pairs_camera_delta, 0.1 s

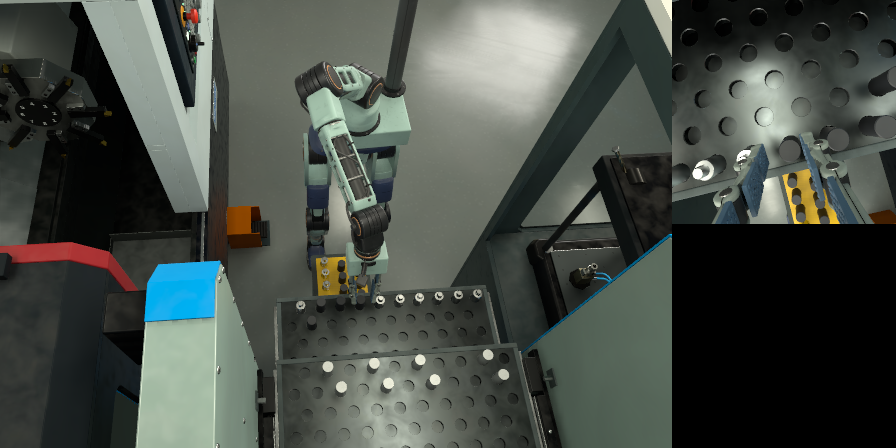R 72 186 1464, -1 68 73, -100 6 -7, 38. Base. Camera 1723, 4 -47 -88

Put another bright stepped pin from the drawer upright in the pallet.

position x=+27 y=-4 z=-6 grip=+1 | base forward=+0 left=+0 turn_left=+0.0
